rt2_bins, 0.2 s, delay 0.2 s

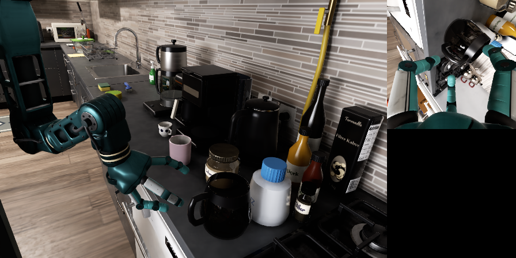R 320 -260 1024, 69 -33 -64, 58 -28 77, 78, tips 0 -35 152, 66 38 154, -26 15 152. Camera 127 -669 1407, 46 78 -42, 87 -49 3

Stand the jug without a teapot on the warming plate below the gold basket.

0 128 128 128 128 128 128 138 128 128 128 122 124 128 128 128 128
